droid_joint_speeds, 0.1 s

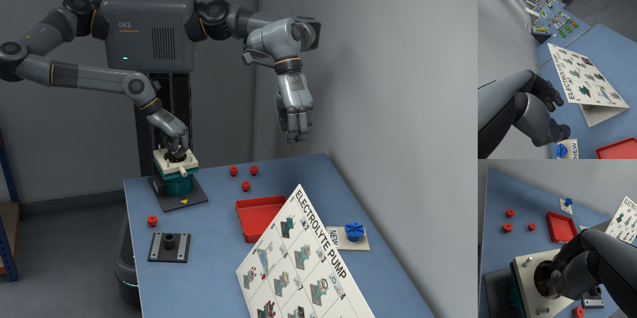R joints 75 45 -84 126 53 -50 43, 427 102 152, -1 -1 -100, 44 90 -1, 10, tips 17 32 123, 25 58 124, 6 59 125, -13 41 58. L joints 62 79 -41 95 66 -82 49, 654 400 367, -1 1 -100, -94 -34 1, 33, tips 16 -22 124, 26 -72 125, 6 -72 125, -13 -41 67. Torso joints 684. Base. Camera 1760 263 1066, -82 1 -58, 0 100 2

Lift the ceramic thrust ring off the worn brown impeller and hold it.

[0.01, 0.00, 0.01, 0.00, 0.02, -0.01, 0.00, 1.00, 0.000, 0.000, 0.000, 0.000, 0.000, 0.000, 0.000, 0.000, 0.000, 0.000, 0.000, 0.000, 0.00, 0.00, 0.00, -0.01, 0.00, 0.00, 0.00, 0.65, 0.000, 0.000, 0.000, 0.000, 0.000, 0.000, 0.000, 0.000, 0.000, 0.000, 0.000, 0.000, 0.000, 0.000, 0.000, 0.00]
